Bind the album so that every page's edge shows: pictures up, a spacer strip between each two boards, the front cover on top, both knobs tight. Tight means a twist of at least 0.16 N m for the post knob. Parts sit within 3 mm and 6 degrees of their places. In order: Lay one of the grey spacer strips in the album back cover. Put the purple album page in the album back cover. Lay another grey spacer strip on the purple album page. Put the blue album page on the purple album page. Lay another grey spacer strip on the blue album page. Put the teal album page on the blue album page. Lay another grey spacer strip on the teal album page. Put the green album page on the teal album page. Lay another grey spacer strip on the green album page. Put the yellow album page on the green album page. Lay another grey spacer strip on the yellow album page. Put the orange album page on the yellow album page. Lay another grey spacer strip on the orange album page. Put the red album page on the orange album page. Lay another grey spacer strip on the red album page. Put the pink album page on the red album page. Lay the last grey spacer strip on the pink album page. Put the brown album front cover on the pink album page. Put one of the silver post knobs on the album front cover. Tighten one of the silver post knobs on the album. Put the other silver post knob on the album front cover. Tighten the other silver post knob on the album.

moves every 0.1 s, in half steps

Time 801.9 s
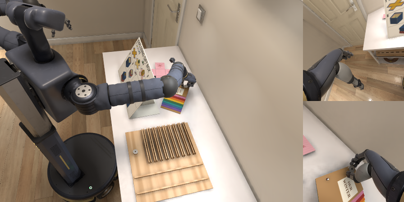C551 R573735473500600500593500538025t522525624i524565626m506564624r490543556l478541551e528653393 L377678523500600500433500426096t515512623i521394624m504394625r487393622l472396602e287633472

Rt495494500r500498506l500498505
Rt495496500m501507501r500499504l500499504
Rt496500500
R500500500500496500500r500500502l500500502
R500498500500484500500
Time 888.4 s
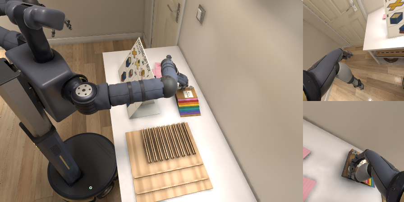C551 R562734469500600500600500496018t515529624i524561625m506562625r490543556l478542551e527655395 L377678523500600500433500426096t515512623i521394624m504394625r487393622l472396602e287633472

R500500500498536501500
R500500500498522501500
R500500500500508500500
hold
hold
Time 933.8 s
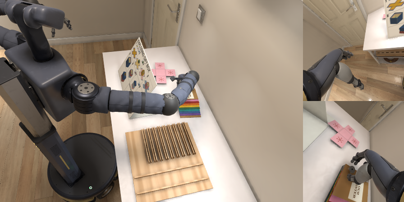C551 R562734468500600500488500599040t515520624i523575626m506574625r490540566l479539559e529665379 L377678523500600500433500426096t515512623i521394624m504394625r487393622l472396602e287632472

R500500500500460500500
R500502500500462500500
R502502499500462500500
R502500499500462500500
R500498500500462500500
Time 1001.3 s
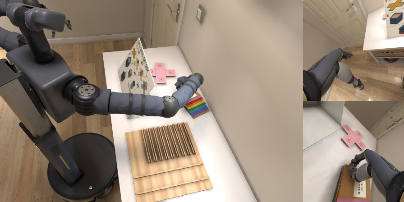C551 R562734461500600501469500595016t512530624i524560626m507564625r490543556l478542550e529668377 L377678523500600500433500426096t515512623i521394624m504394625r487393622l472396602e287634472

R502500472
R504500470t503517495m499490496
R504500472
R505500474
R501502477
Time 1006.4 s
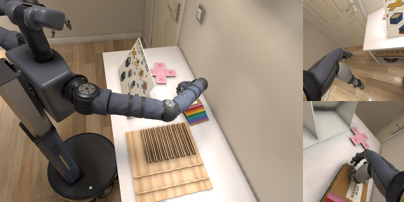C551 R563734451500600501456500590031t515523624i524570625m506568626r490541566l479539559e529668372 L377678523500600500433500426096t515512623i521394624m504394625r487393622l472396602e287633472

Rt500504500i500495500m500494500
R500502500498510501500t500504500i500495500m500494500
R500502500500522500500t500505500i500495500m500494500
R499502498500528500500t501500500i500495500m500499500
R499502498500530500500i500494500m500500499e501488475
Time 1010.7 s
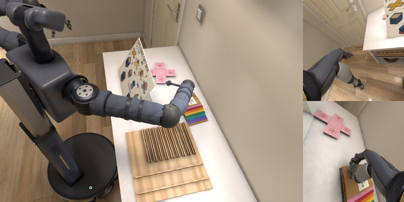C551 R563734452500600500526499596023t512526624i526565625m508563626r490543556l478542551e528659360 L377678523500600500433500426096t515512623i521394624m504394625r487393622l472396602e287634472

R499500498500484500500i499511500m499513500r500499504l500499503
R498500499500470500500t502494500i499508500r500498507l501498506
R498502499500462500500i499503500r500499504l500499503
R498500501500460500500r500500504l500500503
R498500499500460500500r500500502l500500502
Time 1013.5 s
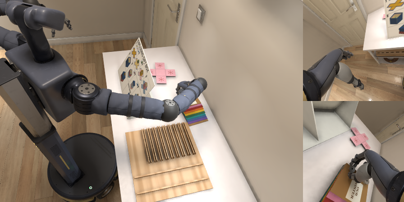C551 R562734451500600500455500590021t515527624i524562626m507562626r490540566l479540559e529667372 L377678523500600500433500426096t515512623i521394624m504394625r487393622l472396602e287632472

Rt501504499i499498499m499498499
Rt501511497i499496498m499495497r500500498l500500499
R500500500500508500500t502516496i499494497m500493497r500500497l500500497
R500500500500522500500t501512497i499495498m500495498r500500497
R500498500500534500500i499495498r500500497l501500498
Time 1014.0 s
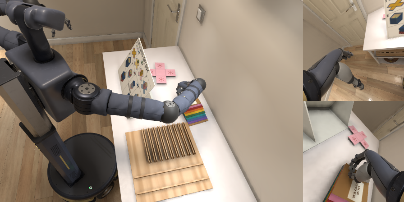C551 R562734451500600500465500594019t514528624i524561625m506562625r490540563l479540556e528667370 L377678523500600500433500426096t515512623i521394624m504394625r487393622l472396602e287633472

R500498500500538500500i499495499r500500497l501501498
R502500499500538500500m500494498r500500497l500500498
R502500499500538500500
R502500499500530500500r500501497l500500498e499482482
hold
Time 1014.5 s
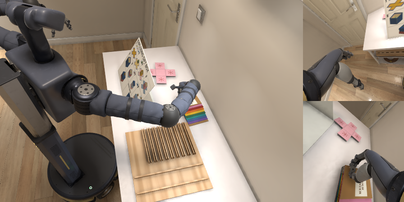C551 R562734452500600500495500600017t513529624i524559625m507563625r490540559l479540553e528663363 L377678523500600500433500426096t515512623i521394624m504394625r487393622l472396602e287633472

Rt504512497m499491497r500501498l500501498
Rt504514496m499490496r499501498
Rt505516496i499496499l500501499
R500500500500510500500r500501499l500501499
R500500500500524500500i499495498r500502499
R500500500500534500500i499496498
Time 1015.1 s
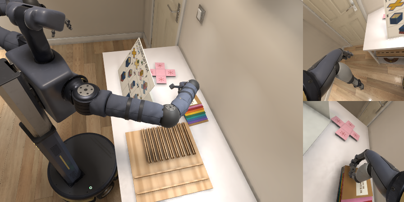C551 R562734452500600500503500600016t513529624i523558625m506563626r490542556l478542551e528662361 L377678523500600500433500426096t515512623i521394624m504394625r487393622l472396602e287633472

R502502499500538500500
R502502499500538500500
R500500500500538500500t507515496i500498499m499488495
R501500502500530500500t503513496i500496499m499487495
R501500502500516500500t499505498i500499500m500490496
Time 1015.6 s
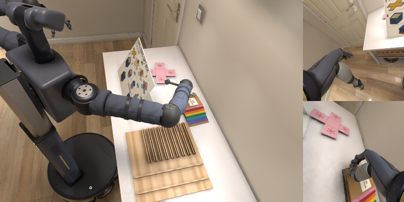C551 R562734452500600500534500594009t519534623i523554623m506562625r490543556l478542551e528658359 L377678523500600500433500426096t515512623i521394624m504394625r487393622l472396602e287633472

Rt497502500i500501501m500491497
Rt497497501m500502501
Rt498498501m500502502
R499500498500508500500t499500500i500499500e499490504
R504500499500524500500t499501500m500499501
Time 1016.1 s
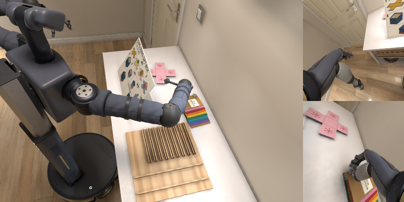C551 R563734452500600500539500592003t517537622i523555624m506556624r490543556l478542551e528657360 L377678523500600500433500426096t515512623i521394624m504394625r487393622l472396602e287633472

R504500499500534500500t499503500i500497500m500498500
R504500499500536500500t499502500i500499500
R504500499500538500500i500499500
R504500499500538500500i500499500m500497499
R503500497500530500500t500501500
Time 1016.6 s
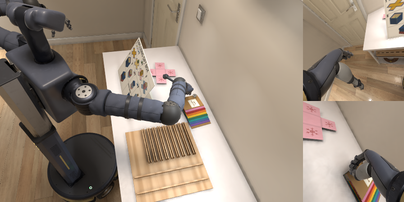C551 R564734452500600500566500575000t516539622i523553624m506555624r490543556l478542551e528656361 L377678523500600500433500426096t515512623i521394624m504394625r487393622l472396602e287634472

Rt500502499i500498500m500497499
R499500498500504500500t500504499m500497499
Rt500505498i499497499m500497499
Rt501506498m500496498
R500500500t501507497i499496498
Rt501507497m499496498
Rt501508497i499495498m499495498
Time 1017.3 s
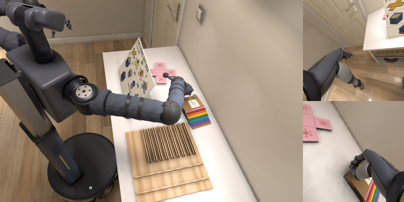C551 R564734451500600500571500570000t516543621i523552624m506552623r490543556l478542551e528656361 L377678523500600500433500426096t515512623i521394624m504394625r487393622l472396602e287634472

Rt501507498
hold
Rt501508497i499494498
R500500500500510500500t500497503i501499501m500504502r500497510l501497509
R500500500500524500500
R500500500500534500500t500498503
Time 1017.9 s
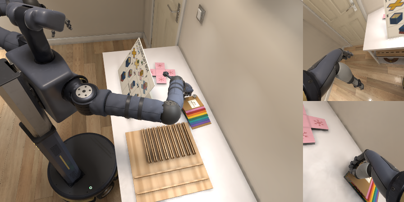C551 R564735451500600500579500562000t515540624i524551625m506554625r490540565l479539559e528657362 L377678523500600500433500426096t515512623i521394624m504394625r487393622l472396602e287634472

R500498500500538500500t500502500l500500502e504496520
R500498500500538500500t501506498i499497499m500497499r500501500l500501499
R502500499500538500500t501512495i498494498m500493497r500500497l500500497
R500502500500528500500t502516494i498491497m500490496r500500497l501500497
Rt502514494r500500497l501500497
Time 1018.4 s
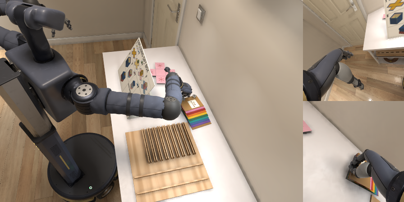C551 R564734452500600501594500535000t515545623i524550625m507552624r490540563l479539557e529657367 L377678523500600500433500426096t515512623i521394624m504394625r487393622l472396602e287633472

Rr500500497l501501497
R499498498498500499500r500500497
Rr500500497l500500498
R500500500500500500500t502513495r500501497l500500498
Rl500500498
Rr500501498l500501498
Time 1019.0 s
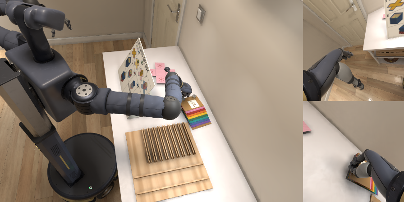C551 R564734451500600500594500535000t515544623i524550625m507551624r490541558l479540553e529657367 L377678523500600500433500426096t515512623i521394624m504394625r487393622l472396602e287633472

R500494500r500501498
R501488504l500501499
R501480504r499501499
R499476502r499501499l500501499
R498480501
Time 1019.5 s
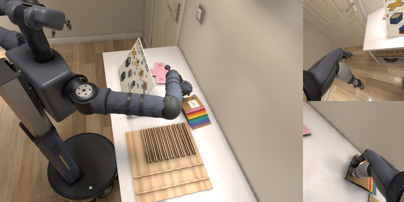C551 R564731452500600500594500535000t515544623i524550625m507551624r490542556l479541551e529656367 L377678523500600500433500426096t515512623i521394624m504394625r487393622l472396602e287633472

Rr500501499
hold
hold
R499500498500498500500i497493497
R499500498500494500500t501503498i499501499m500502499r500499502l500499501
R501500498500490500500t500486501i501513501m501514501r500499504l501499503
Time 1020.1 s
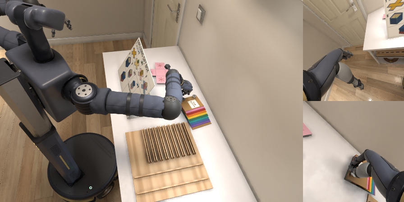C551 R564730452500600500593500537000t515544623i524551625m507552624r490543556l478541551e529655366 L377678523500600500433500426096t515512623i521394624m504394625r487393622l472396602e287633472

R501500498500486500500t500476501i501520501m500518501r500498508l500499505
R501500496500480500500t500476501i500517500m499520501r500499505l500499505
R501500496500474500500i499514499l500499503
R501498496500468500500t500494500r500500502l500500502e496494478
R503498495500466500500m500502500l500500502
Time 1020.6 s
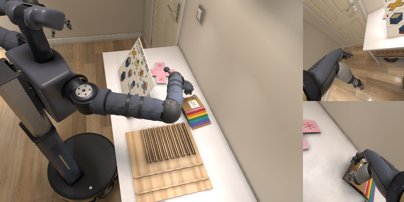C551 R564730451500600500583500555040t515519624i524574625m506575625r490541563l478540557e528655362 L377678523500600500433500426096t515512623i521394624m504394625r487393622l472396602e287633472

R500500494500464500500r500500502
R502502493501462502500r500500502
R502502493501462502500r500499502l501499502
R502500493500464500500l501499501
R502500493500464500500
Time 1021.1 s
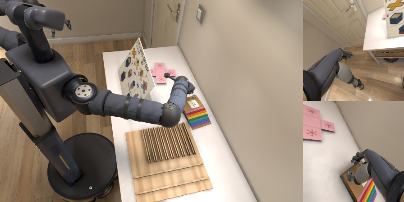C551 R565730449500600500560500580042t515518624i524575625m506575625r490540566l479539560e527655357 L377678523500600500433500426096t515512623i521394624m504394625r487393622l472396602e287633472

R500498494500464500500
R500500494500462500500
R502500493500462500500
R503500495500464500500
R503500495500464500500e501506504
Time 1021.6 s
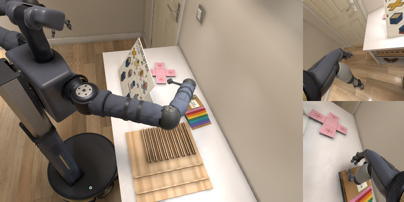C551 R565730448500600500530500595042t515518624i524575625m506575625r490540566l479539559e527657356 L377678523500600500433500426096t515512623i521394624m504394625r487393622l472396602e287633472

R500502494500462500500
R500500494502462499500
R500500494500462500500
R501500496500464500500
R501500496500466500500
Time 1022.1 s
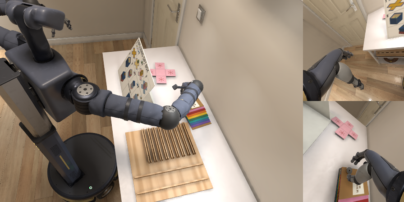C551 R565730446500600500496500600042t515518624i524575625m506575625r490540566l479539559e527661359 L377678523500600500433500426096t515512623i521394624m504394625r487393622l472396602e287632472

R501500496500470500500
R501500496500476500500
R499500496500482500500
R501500496500488500500
R501500498500494500500
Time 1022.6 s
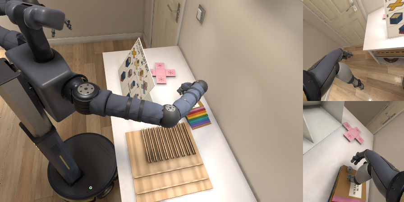C551 R565730445500600500476500597042t515518624i524575625m506575625r490540566l479539559e528663362 L377678523500600500433500426096t515512623i521394624m504394625r487393622l472396602e287632472

R500500500
R500500500500498500500
hold
hold
hold
Rt500508500i500493500m500492500
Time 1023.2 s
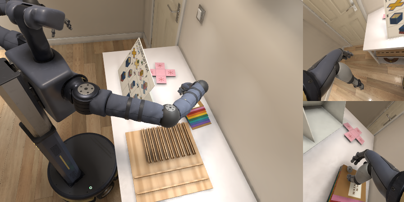C551 R565730445500600500474500597041t515519624i524575625m506575625r490540566l479539559e528663362 L377678523500600500433500426096t515512623i521394624m504394625r487393622l472396602e287632472

R499500498t500512500i500489500m500488500
Rt500511500i500489500m500488500
R501500498t500510500i500490500m500495500
R502502499t500503500i500496500m500495500
R500504500t500503500i500496500m500496500
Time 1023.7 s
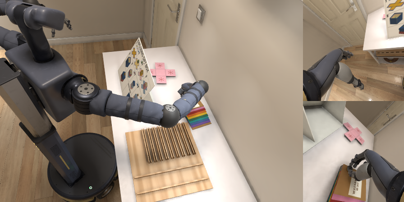C551 R566730445500600500475500597014t515532624i524561625m506561625r490540566l479539559e528663362 L377678523500600500433500426096t515512623i521394624m504394625r487393622l472396602e287632472

R499506502t500502499m500497499r500500499
R500508500t501511496i499494498m500495497r500500498l500501498
R500508500t500502500i500499500m500498500r500501500l500501500
R500508500t500507498i499497499m500496499r500501498l500500499
R500508500t501511496i499495498m500494498r500500497l500500498
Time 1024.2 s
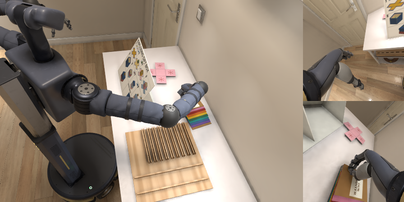C551 R565732445500600501475499597001t516540622i523556624m506556624r490541565l479539558e528664363 L377678523500600500433500426096t515512623i521394624m504394625r487393622l472396602e287632472

R499510498t499496501i500503501m500502501r500500501l500499501
R501514496t499492503i501504502r500500502l500500502
R503516495i501505502m500505502r500500502l500500502
R503518495t499493502i501506502r500500501
Rt499492502i501507502m500503501
Rt499491503m500503502
Rt499490503i502508503m500504502
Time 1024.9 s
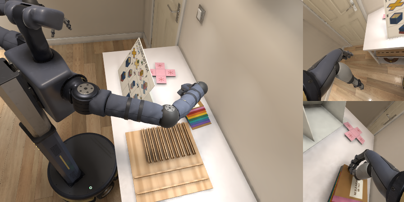C551 R565732445500600501475499597001t516540623i523556624m506557625r490540566l479539559e528664363 L376678523500600500433500426096t515512623i521394624m504394625r487393622l472396602e287632472

Rt499489503
Rt499488503i502509503
Rt499487503m500504501
Rt498487503i502510502
R501520498498502501500t499497501i502510503m501504502
R501522498498512501500t500505499e500494494
